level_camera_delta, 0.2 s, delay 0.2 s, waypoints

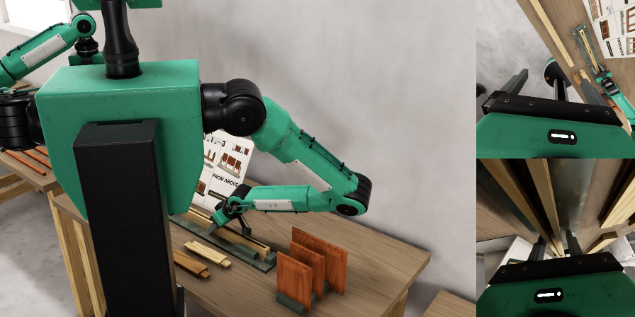R -109 960 1353, -46 79 40, -67 -1 -75, 42. L -468 480 1423, 0 100 0, 100 0 8, 110. Base. Camera 1775, -1 46 89, 100 3 0

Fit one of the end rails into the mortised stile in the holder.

R504494496500500500500 L505508496500500500460 B501500500
